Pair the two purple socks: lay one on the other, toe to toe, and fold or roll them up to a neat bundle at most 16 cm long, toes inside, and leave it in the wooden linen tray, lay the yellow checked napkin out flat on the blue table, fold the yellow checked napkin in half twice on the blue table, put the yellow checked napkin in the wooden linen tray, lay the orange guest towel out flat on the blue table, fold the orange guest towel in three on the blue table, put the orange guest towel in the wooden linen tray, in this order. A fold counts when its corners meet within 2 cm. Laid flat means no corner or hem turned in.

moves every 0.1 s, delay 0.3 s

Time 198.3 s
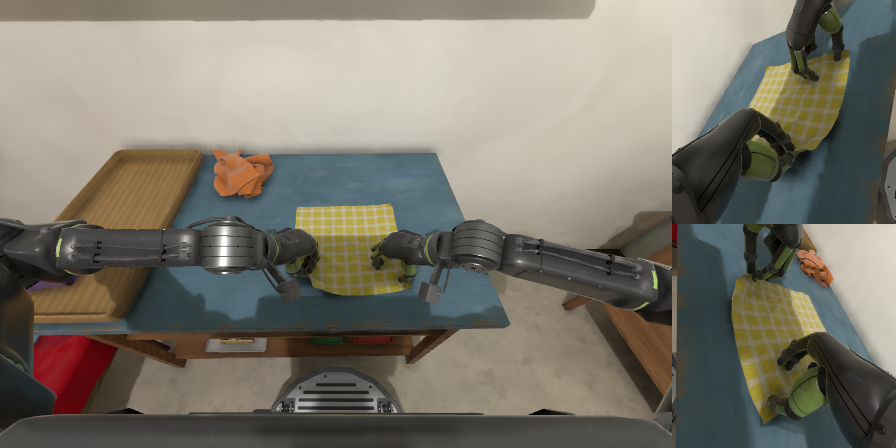C551 R535625317498600502422497562048t515511624i523575626m507575625r490541565l479539560e625571272 L487619313500600500435500424000t516458623i524445625m506445624r490457556l478458551e394566288 E500551

R502492498500487500500t500504500
R503494498500485500500t500503500i500499500m500499500
R503494497500484501500i500500499m499500500
R503495496500484501500t500503500i500498500m500499500
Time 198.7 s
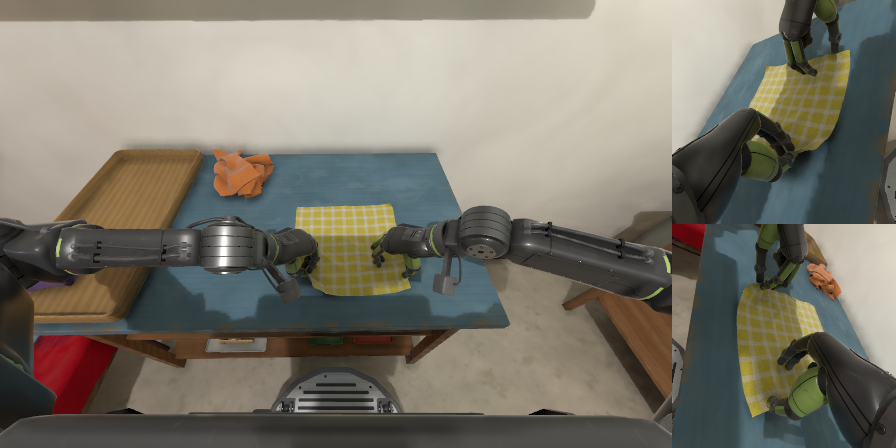C551 R536621317499600501413498549044t515516624i523575626m507575625r490540566l479539560e626568273 L487619313500600500435500424000t516458623i524445625m506445624r490457556l478458551e394566288 E500551

R504496496500484500500i501500500
R504497496500484500500
R503497496500484501500i500501500
R503497496500484501500m500501500
